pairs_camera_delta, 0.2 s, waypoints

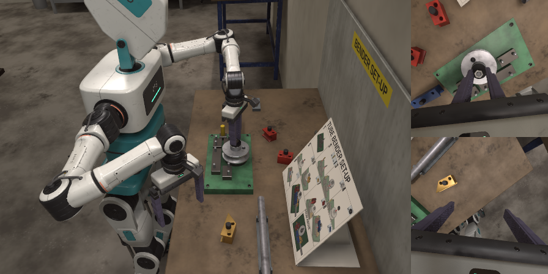R -71 210 1104, 6 79 61, -78 42 -47, 128. L 116 8 1476, 6 80 60, -48 55 -68, 31. Base. Camera 1038, -6 -79 -60

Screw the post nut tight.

R: position x=+0 y=+0 z=+0 | L: position x=+0 y=+0 z=+0 rotation rx=-1.5 ry=-21.1 rz=-16.0 | base forward=+0 left=+0 turn_left=+0.0
